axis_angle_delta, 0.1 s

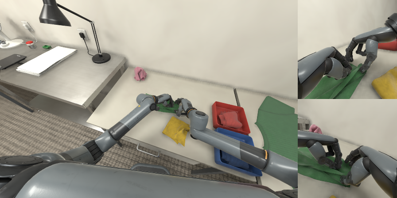R 525 -142 842, 31 36 -88, 95 -19 26, 42, tips 17 17 124, 26 76 125, 6 76 124, -13 40 67. L 533 -104 838, -5 -58 -82, -77 54 -33, 0, tips 16 -45 122, 24 -52 125, 6 -48 123, -13 -41 58. Base. Head 6 52. Camera 125 8 1419, 61 6 -79, 10 -99 0

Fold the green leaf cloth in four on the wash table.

right position: 0.0 0.0 0.0; gripper: 4.2; thumb: 0.0 0.0 0.0; index: 0.0 0.1 0.0; middle: 0.0 0.0 0.0; ring: 0.0 0.0 0.0
left position: 0.0 0.0 -0.2; rotation: 0.09 -0.70 0.70 0.4; thumb: 0.6 -3.0 -1.7; index: -0.2 1.9 -0.9; middle: 0.0 1.2 -0.8; ring: 0.0 0.0 -0.1
base: 0.0 0.0 0.0
head: -0.1 0.0
